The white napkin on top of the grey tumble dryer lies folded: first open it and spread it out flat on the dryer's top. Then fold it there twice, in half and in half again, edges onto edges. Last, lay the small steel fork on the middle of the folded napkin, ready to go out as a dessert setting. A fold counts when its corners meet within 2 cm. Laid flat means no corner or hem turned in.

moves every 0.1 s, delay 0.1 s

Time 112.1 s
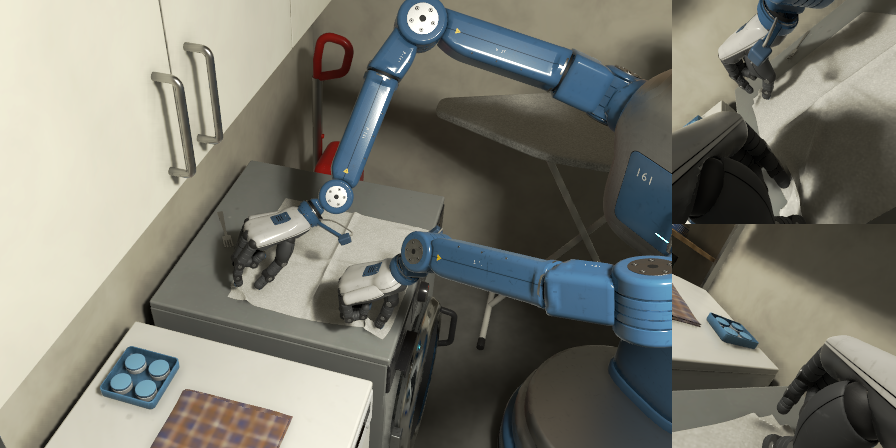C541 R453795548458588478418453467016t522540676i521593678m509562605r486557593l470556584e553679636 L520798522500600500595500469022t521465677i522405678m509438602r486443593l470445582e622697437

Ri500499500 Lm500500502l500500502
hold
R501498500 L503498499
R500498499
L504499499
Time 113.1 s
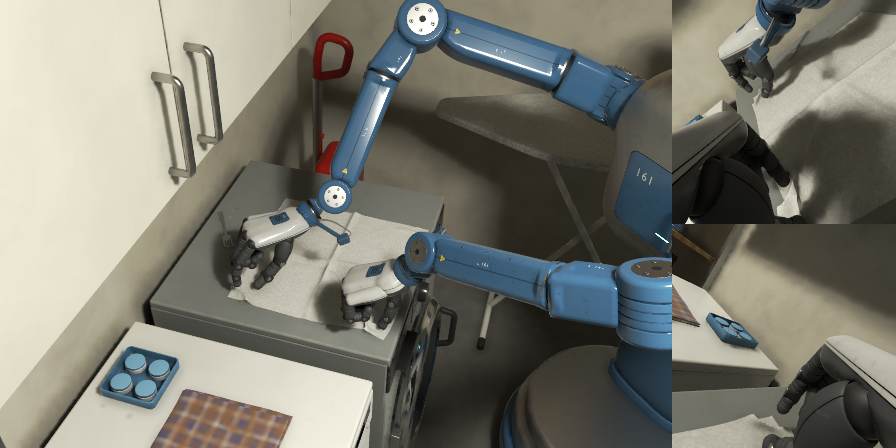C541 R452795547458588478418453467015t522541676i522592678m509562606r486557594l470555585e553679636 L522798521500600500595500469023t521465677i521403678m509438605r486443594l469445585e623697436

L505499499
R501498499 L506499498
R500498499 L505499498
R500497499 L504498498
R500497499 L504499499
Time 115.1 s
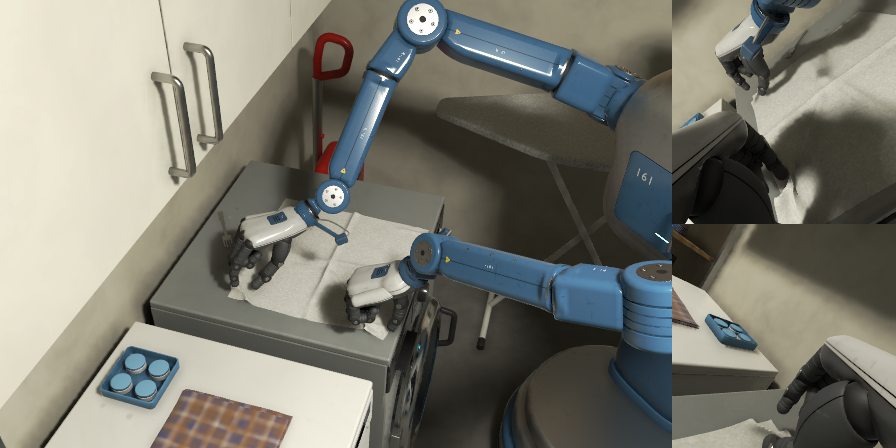C541 R451794547458588478418453467015t522541676i522592678m509562606r486557594l470555585e552679635 L524798520500600500595500469039t522475677i522391678m509438605r486443594l469445585e625697434

hold
hold
hold
hold
hold
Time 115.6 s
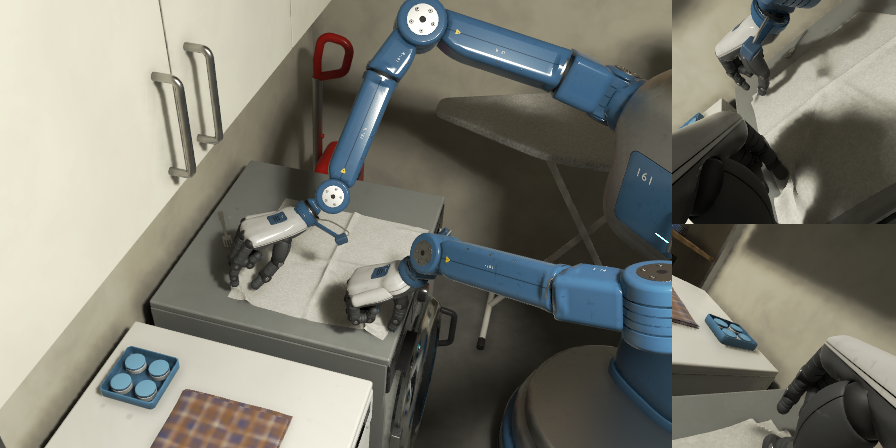C541 R451794547458588478418453467015t522541676i522592678m509562606r486557594l470555585e552679635 L524798520500600500595500469040t522475677i522391678m509438605r486443594l469445585e625697434

hold
hold
hold
hold
hold
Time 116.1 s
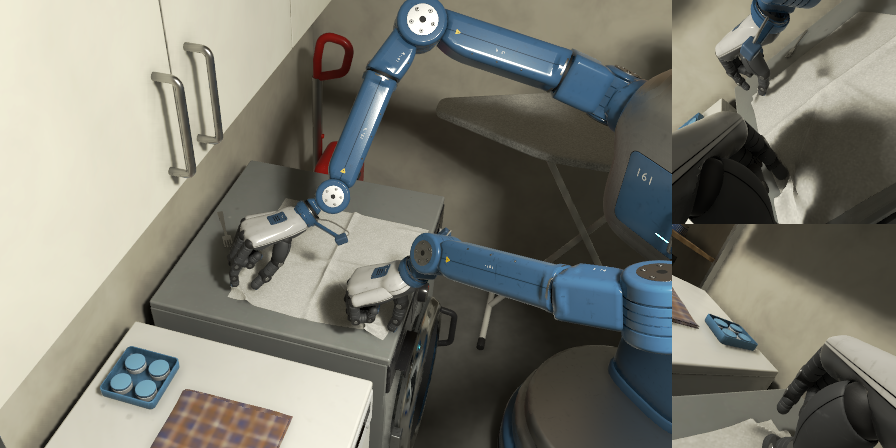C541 R451794547458588478418453467015t522541676i522592678m509562606r486557594l470555585e552679635 L524798520500600500595500469040t522475677i522391678m509438605r486443594l469445585e625697434

hold
hold
hold
hold
hold
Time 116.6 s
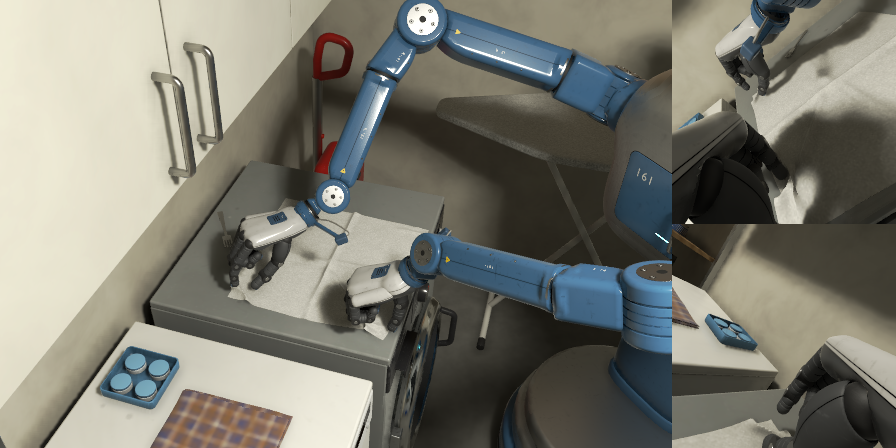C541 R451794547458588478418453467015t522541676i522592678m509562606r486557594l470555585e552679635 L524798520500600500595500469040t522475677i522391678m509438605r486443594l469445585e625697434

hold
hold
hold
hold
hold
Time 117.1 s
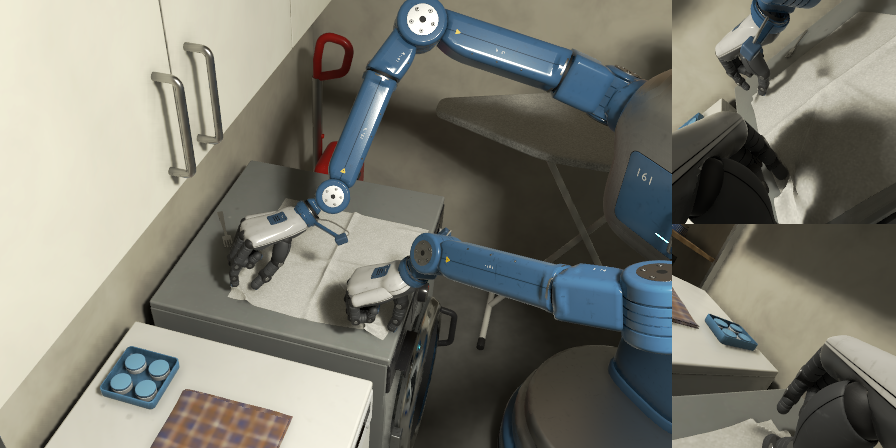C541 R451794547458588478418453467015t522541676i522592678m509562606r486557594l470555585e552679635 L524798520500600500595500469040t522475677i522391678m509438605r486443594l469445585e625697434

hold
hold
hold
hold
hold
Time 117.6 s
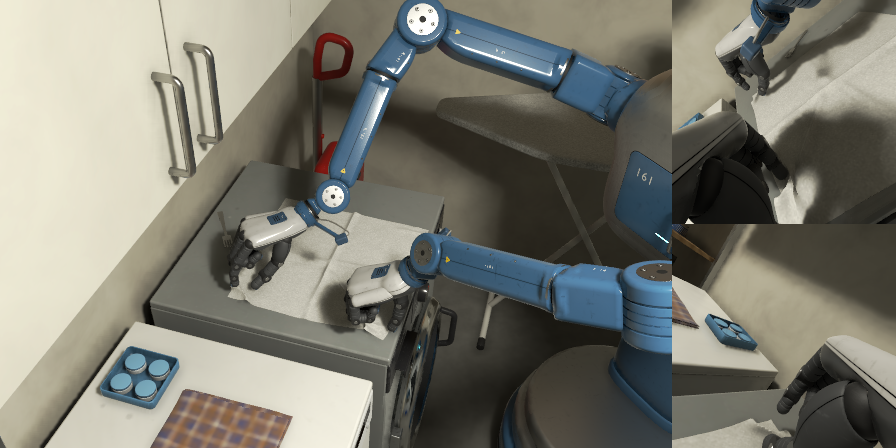C541 R451794547458588478418453467015t522541676i522592678m509562606r486557594l470555585e552679635 L524798520500600500595500469040t522475677i522391678m509438605r486443594l469445585e625697434

hold
hold
hold
hold
hold
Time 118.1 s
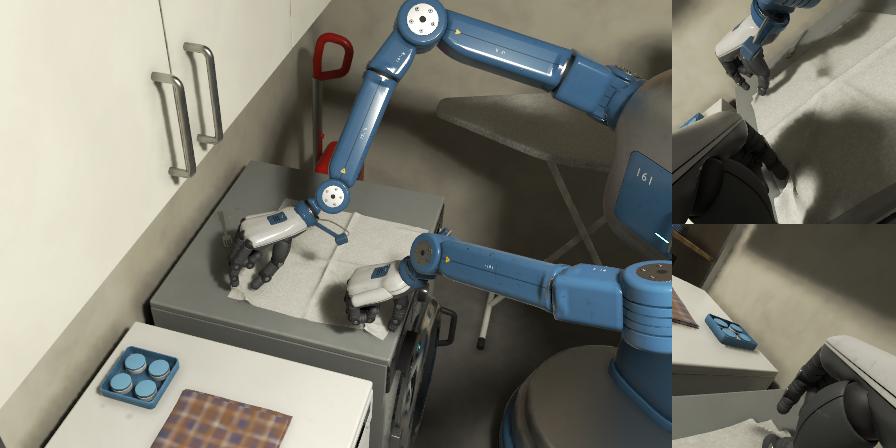C541 R451794547458588478418453467015t522541676i522592678m509562606r486557594l470555585e552679635 L524798520500600500595500469040t522475677i522391678m509438605r486443594l469445585e625697434

hold
hold
hold
hold
hold
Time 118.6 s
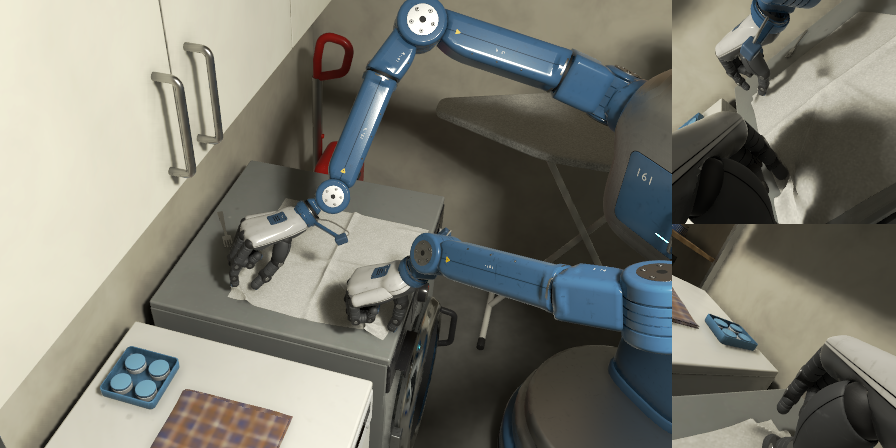C541 R451794547458588478418453467015t522541676i522592678m509562606r486557594l470555585e552679635 L524798520500600500595500469040t522475677i522391678m509438605r486443594l469445585e625697434

hold
hold
hold
hold
hold
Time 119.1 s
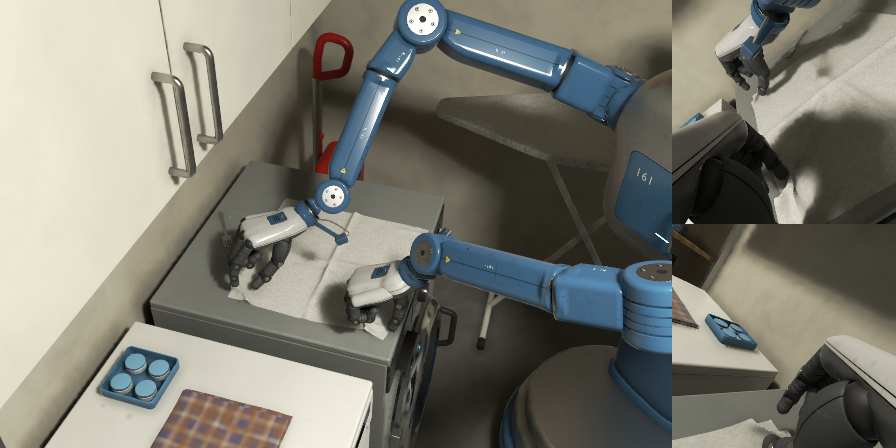C541 R451794547458588478418453467015t522541676i522592678m509562606r486557594l470555585e552679635 L524798520500600500595500469040t522475677i522391678m509438605r486443594l469445585e625697434

hold
hold
hold
hold
hold
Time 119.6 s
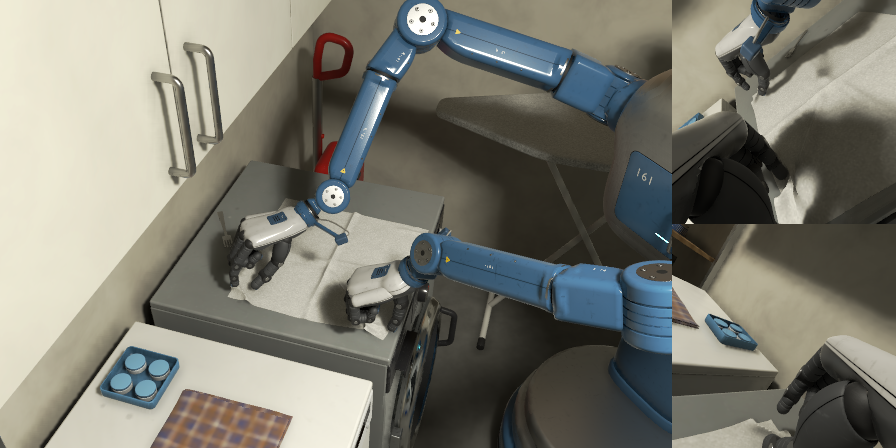C541 R451794547458588478418453467015t522541676i522592678m509562606r486557594l470555585e552679635 L524798520500600500595500469040t522475677i522391678m509438605r486443594l469445585e625697434

hold
hold
hold
R501493500501500499500t500496500i500504500e499501497 L502492500t500493500i500504500
R501488500503499497500t500495500i500505500e501494496 L501485500t500489500i500508500
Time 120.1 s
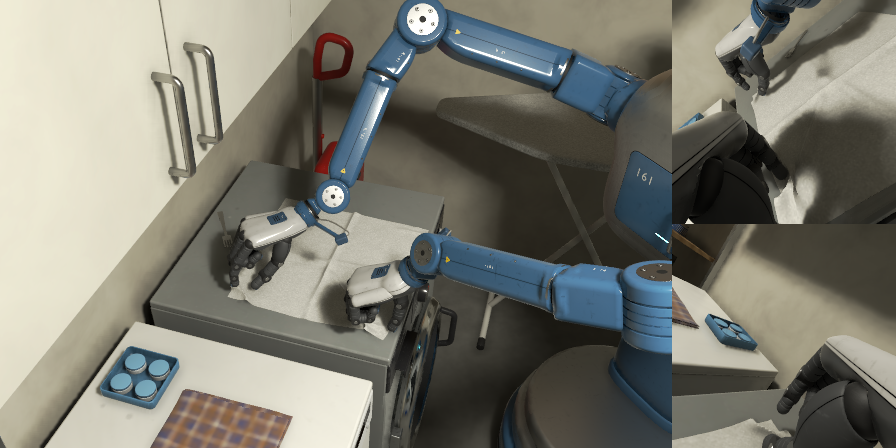C541 R451794547458588478418453467015t522541676i522592678m509562606r486557594l470555585e552679635 L524798520500600500595500469040t522475677i522391678m509438605r486443594l469445585e625697434

R501484501505497493500e503485490 L500482500t500487500i500510500
R501484501507497490500e504477480 L499484500t500489500i500510500e499493504
R501487500507497490500e504477473 L498487500t500495500i500510500e497495504
R501490500507497491500e502482474 L498490501t500496500i500506500e498498505
R500493502506498492500e501491481 L499494501t500499499i500502499e497501504
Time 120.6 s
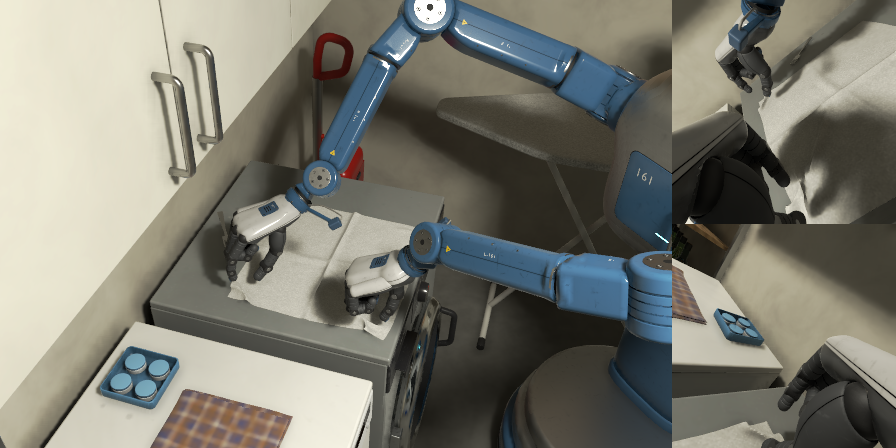C541 R452789548471594484414467460022t521536676i522597678m509562606r486557594l470555585e555669631 L523791520500600500595500469017t522460677i522405678m509438605r486443594l469445585e625692434

R501494502505499493500e500497488 L499494501t500494498i500505498m500500499r500500499l501499499e498501503
R502494501504498495500e499500491 L500495500t499499500i499501500m499500500r499500500l501500500
R502495499502498497500e498502492 Lt499500500i500499500
Re498503492 L501497499t501494499i501505499m500500498r500500498l500500498
Lt501486496i502513496m500500495r500500496l501500496
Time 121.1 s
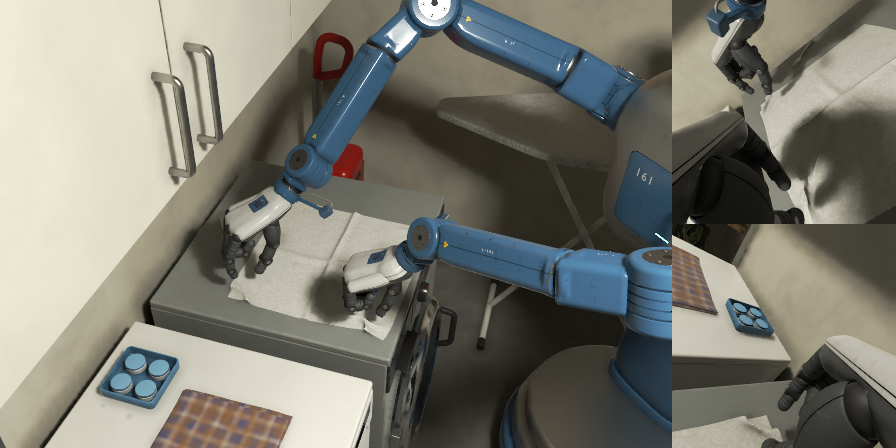C541 R452786548482598491413480455022t521536676i522597678m509562606r486557594l470555585e556666628 L522789521500600500595500469012t521457677i522408678m509438605r485443594l470445585e625691435

R502499500 Li501512497r500500496l501499496
Lt499508502i498494502m500500499r500500499l501500500
Li498490503m500500503r500500503l500500503
R502498500e499503492
R502498500e500505492 L502498500i500498501m499500503r500500503l500500502e499507501
